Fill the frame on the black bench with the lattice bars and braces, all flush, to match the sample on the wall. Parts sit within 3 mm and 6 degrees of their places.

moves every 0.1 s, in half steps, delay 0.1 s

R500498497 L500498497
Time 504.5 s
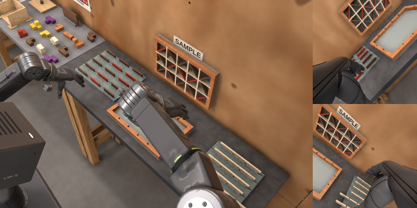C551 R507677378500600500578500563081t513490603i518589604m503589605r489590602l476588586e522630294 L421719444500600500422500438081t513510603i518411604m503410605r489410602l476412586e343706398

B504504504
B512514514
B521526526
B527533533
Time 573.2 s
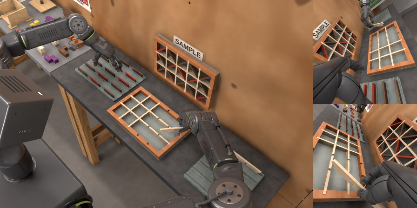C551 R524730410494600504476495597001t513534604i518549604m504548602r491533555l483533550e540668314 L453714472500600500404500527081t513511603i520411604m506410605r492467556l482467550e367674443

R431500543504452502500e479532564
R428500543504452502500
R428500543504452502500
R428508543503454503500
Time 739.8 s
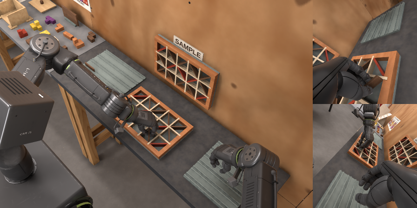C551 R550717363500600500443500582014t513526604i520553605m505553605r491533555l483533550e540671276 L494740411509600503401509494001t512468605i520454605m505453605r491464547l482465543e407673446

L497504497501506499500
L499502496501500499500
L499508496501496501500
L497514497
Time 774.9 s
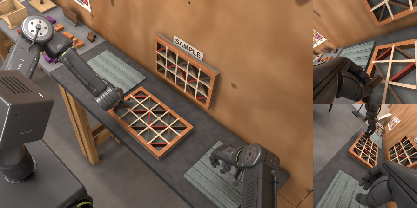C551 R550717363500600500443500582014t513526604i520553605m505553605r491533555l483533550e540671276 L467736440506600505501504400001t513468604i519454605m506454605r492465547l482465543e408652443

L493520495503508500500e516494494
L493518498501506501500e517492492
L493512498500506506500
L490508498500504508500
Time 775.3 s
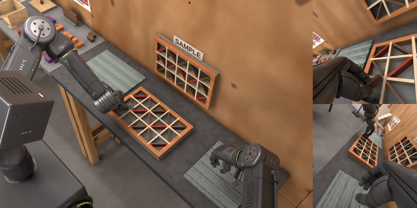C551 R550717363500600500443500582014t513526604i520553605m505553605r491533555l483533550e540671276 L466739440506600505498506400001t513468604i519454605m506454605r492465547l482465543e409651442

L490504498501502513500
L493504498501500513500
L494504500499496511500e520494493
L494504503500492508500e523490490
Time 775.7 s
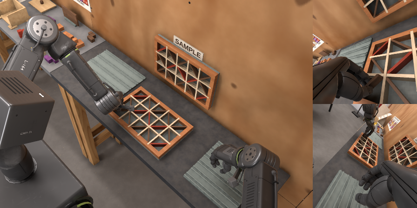C551 R550717363500600500443500582014t513526604i520553605m505553605r491533555l483533550e540671276 L465740439499600505496505400001t513467604i519453605m506454605r492465547l482465543e412650441

L493502504500488506500
L494500503501488504500e522484488
L496500501500496503500i499506498m499507496r499499500
L496500498501504501500
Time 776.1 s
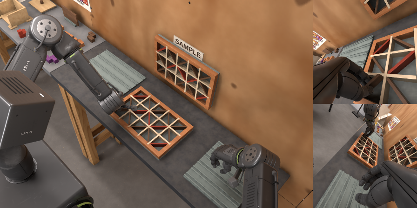C551 R550717363500600500443500582014t513526604i520553605m505553605r491533555l483533550e540671276 L465740440496600505501505400001t514467604i519454605m506454605r492465547l482465543e415649440

L496500498501510501500
L496502498501510501500
L497502500
L500506500499498501500
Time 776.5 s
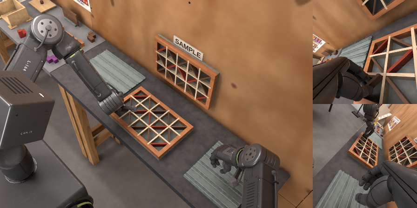C551 R550717363500600500443500582014t513526604i520553605m505553605r491533555l483533550e540671276 L465741440495600506496506400001t514467604i520453606m506454605r491464547l482465543e416648439

L500510500
L500514500
L497518500500498500500
L497520500
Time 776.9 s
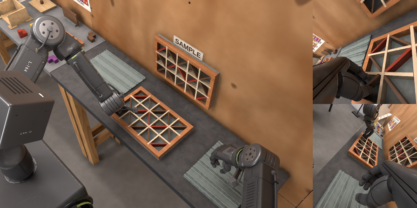C551 R550717363500600500443500582014t513526604i520553605m505553605r491533555l483533550e540671276 L465742440495600505498505400001t514467604i520453606m506454605r491464547l482465543e417649439

hold
L497510500
hold
hold
hold
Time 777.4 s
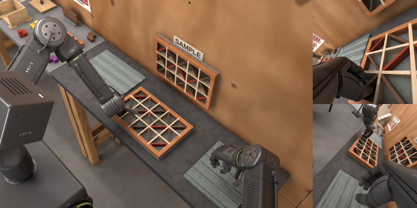C551 R550717363500600500443500582014t513526604i520553605m505553605r491533555l483533550e540671276 L465744439495600506498506400001t514467604i519453606m506454605r491464547l482465543e418650439

hold
L499500501500500500500
Lt499488496
hold
hold
L497500500
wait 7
Lt500489496i500505498m499505498
L496502501t500496499i500502500m500502500
L496504501t500501500i500499500m500499500
L494506503i499499500
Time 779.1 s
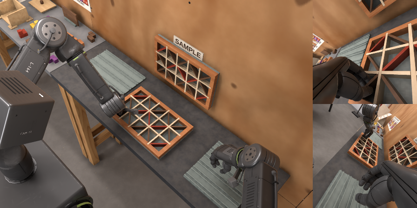C551 R550717363500600500443500582014t513526604i520553605m505553605r491533555l483533550e540671276 L466744439495600506498506400002t513468605i520453606m506454605r491464547l482465543e418650439

Lt500502500i499498500m500498500
Lt500502500i500497500m500496500
Lt500505500i500494500m500493501r500500501l500500501
Lt500510500i500490500m500485501l500502502
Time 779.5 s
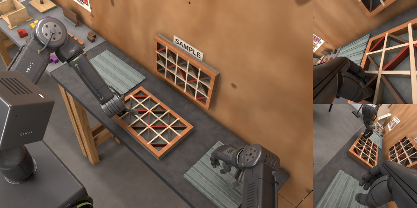C551 R550717363500600500443500582014t513526604i520553605m505553605r491533555l483533550e540671276 L466744440495600506498506400006t513471605i519450606m506454604r491464547l482465543e418651439

Lm500482501r500502505l500501502
L494502503m500481502r500501503l501501504
Li501496500m499481503l500500503
Li501496500m499480503r500500502l500500503
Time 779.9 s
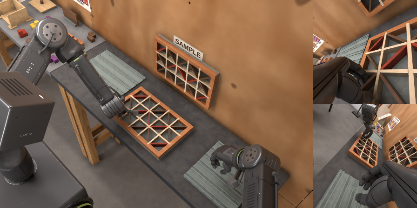C551 R550717363500600500443500582014t513526604i520553605m505553605r491533555l483533550e540671276 L466744439495600506498506400017t513476604i519444605m506449602r491466551l482466547e418651439

Lt499505501i502495500m498478504
L494502508t499507501m498477504
Lm498476504r500500502l501500501
Lt500508500i501496500m498476504
Lm498477503
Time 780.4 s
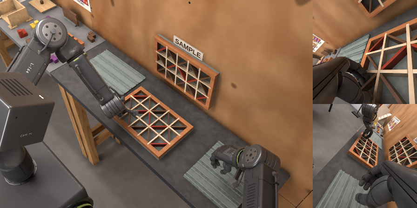C551 R550717363500600500443500582014t513526604i520553605m505553605r491533555l483533550e540671276 L466744439495600507498506400022t513477604i520442605m505445603r491466553l482466549e418650439

L491506508t499507500m498479503r500500501l500501501
L491500508t499508501i501496501m498478504
L491486508t500501501i500498501m499490503
L491466508t500494499i499502500m500498501r500500499l501500499
L490436509497500500500t501487497i499506499m500503500r500500498l501500498e468456494
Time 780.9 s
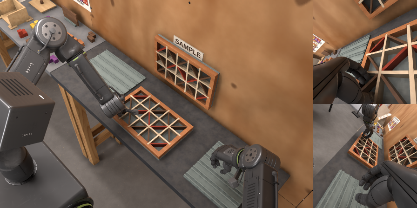C551 R550717363499600500443500582014t513526604i520553605m505553605r491533555l483533550e540671276 L466743439495600507498506400026t513480604i520441605m505442604r491466555l482467550e418650439

L487406509497502500500t500502500i500501500m500499501r500500501l501500500e460422479
L477386510499510499500l500500501e435408475
L462382518499518499500e401416479
L443404532497528500500i500498500e364450495
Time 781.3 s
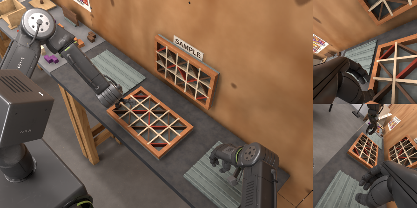C551 R550717363500600500443500582014t513526604i520553605m505553605r491533555l483533550e540671276 L463728441495600505495505400024t513478604i520442605m505441605r491466555l482467550e407636436

L427434544497538500500i500499500e334500512
L418468549496542498500e319552523
L419490548496542498500e319592523
L433506539497534500500e350600516
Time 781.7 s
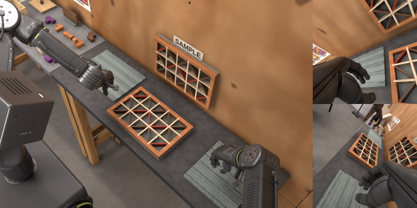C551 R550717363499600500443500582014t513526604i520553605m505553605r491533555l483533550e540671276 L454718447497600504478504403027t513480604i520441605m505441605r491466556l482467550e386636437

L449514530499526501500e389594508
L469514517500516500500e435562502
hold
hold
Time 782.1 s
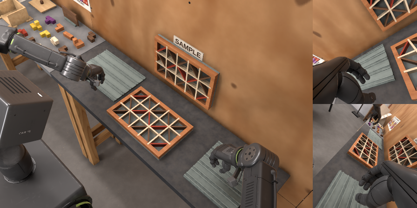C551 R550717363500600500443500582014t513526604i520553605m505553605r491533555l483533550e540671276 L445719452498600503462502408027t513480604i520441605m505441605r491466556l482467550e365651439

hold
hold
hold
hold
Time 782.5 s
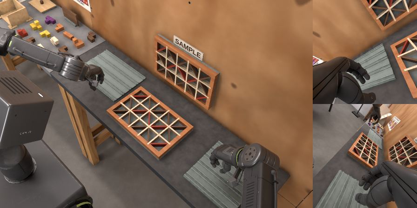C551 R550717363500600500443500582014t513526604i520553605m505553605r491533555l483533550e540671276 L444720452498600503461502408027t513480604i520441605m505441605r491466556l482467550e363653439

hold
hold
hold
hold
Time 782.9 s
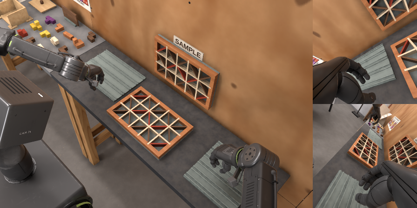C551 R550717363500600500443500582014t513526604i520553605m505553605r491533555l483533550e540671276 L444719452498600503461502408027t513480604i520441605m505441605r491466556l482467550e363653439

hold
hold
hold
hold
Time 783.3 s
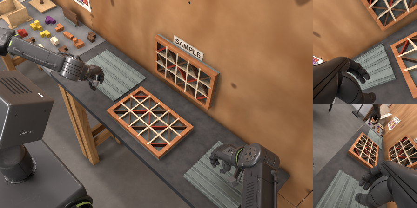C551 R550717363500600500443500582014t513526604i520553605m505553605r491533555l483533550e540671276 L444719452498600503461502408027t513480604i520441605m505441605r491466556l482467550e363653439

done
